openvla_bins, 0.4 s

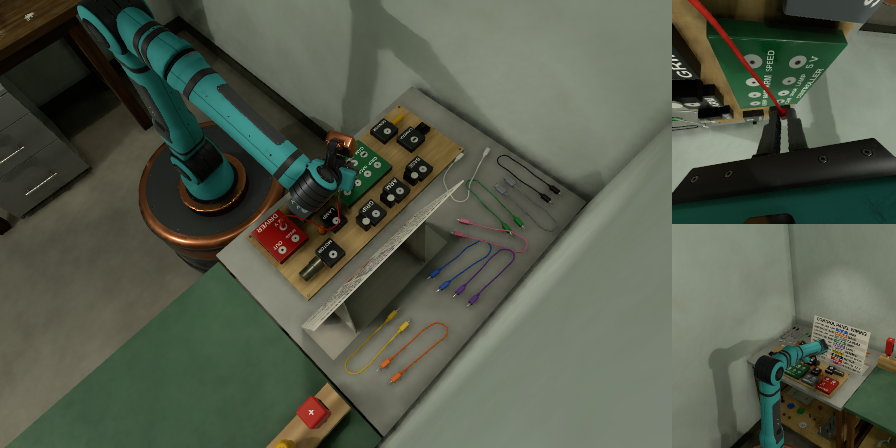R 28 -155 1109, 35 -34 87, -91 -34 23, 11. Camera 1019, -7 -43 -90

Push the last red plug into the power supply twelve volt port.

118 113 118 128 128 128 0
